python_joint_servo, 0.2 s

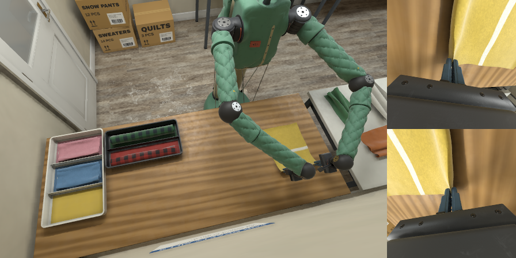R joints 90 16 -111 66 -71 80 -44, 902 -25 47, -25 0 -97, 97 -1 -25, 4. L joints 78 30 -89 71 90 -93 -50, 904 188 47, -25 0 -97, -97 0 25, 4. Torso joints 686. Base. Camera 1063 -653 1272, -42 10 -90, 23 97 1
right.servo_j([1.567, 0.277, -1.938, 1.151, -1.236, 1.393, -0.763])
right.gripper.move(0.004)
left.servo_j([1.359, 0.526, -1.547, 1.232, 1.579, -1.618, -0.868])
left.gripper.move(0.004)
torso.move(0.686)
base.move(0.000, 0.000, 0.000)

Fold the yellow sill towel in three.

right.servo_j([1.599, 0.312, -1.954, 1.253, -1.299, 1.319, -0.691])
left.servo_j([1.366, 0.567, -1.545, 1.327, 1.530, -1.569, -0.815])
